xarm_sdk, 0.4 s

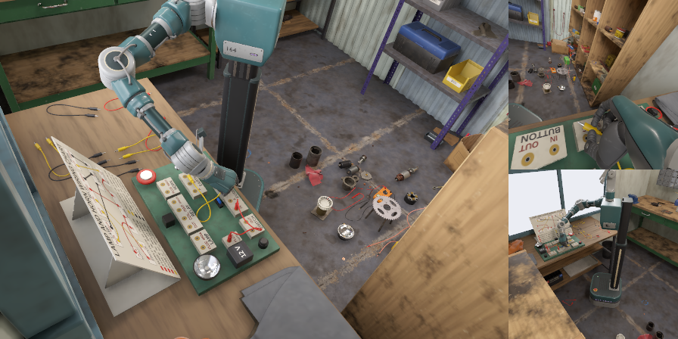R 437 59 828, -28 -3 -96, -10 99 0, 0, tips 19 35 106, 20 55 108, 7 46 63, -10 43 56, -22 42 51. Base. Camera 1211 182 1791, -67 -3 -74, -19 97 14
arm.set_servo_cartesian([437.4, 59.2, 828.3, -179.8, -16.2, -174.3])
arm.set_gripper_position(4)
arm.move_thumb(18.5, 34.9, 106.3)
arm.move_index(19.7, 55.2, 108.0)
arm.move_middle(6.6, 45.6, 62.8)
arm.move_ring(-10.1, 43.2, 55.7)
arm.move_little(-21.9, 42.0, 50.9)
base.move(0.0, 0.0, 0.0)

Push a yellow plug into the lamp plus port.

arm.set_servo_cartesian([437.3, 59.4, 819.2, -179.9, -16.2, -174.2])
arm.set_gripper_position(1)
arm.move_thumb(19.5, 42.9, 102.2)
arm.move_index(19.8, 47.4, 103.9)
arm.move_middle(6.6, 45.6, 62.9)
arm.move_ring(-10.2, 42.8, 56.1)
arm.move_little(-22.1, 41.9, 51.2)
